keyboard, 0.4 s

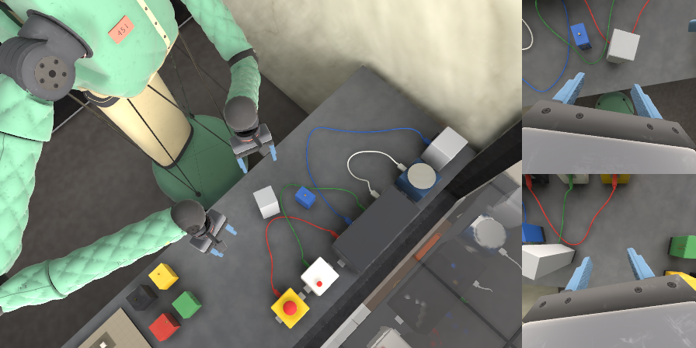R -211 1143 165, 29 94 -18, -52 0 -85, 63. L -109 1096 394, 13 94 -31, -92 0 -38, 84. Base. Camera 1336, -9 95 31, 100 9 0

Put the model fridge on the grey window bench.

esc
